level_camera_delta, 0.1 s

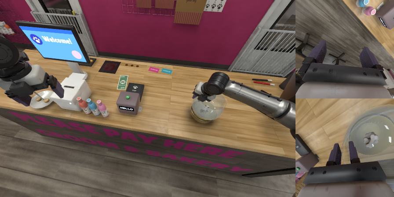R 280 531 407, -8 94 32, 88 21 -42, 24. L -354 322 250, 0 100 0, 95 0 32, 94. Camera 679, 0 80 60, 100 0 0

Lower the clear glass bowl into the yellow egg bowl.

R500497498500500500501 L500500500500500500500
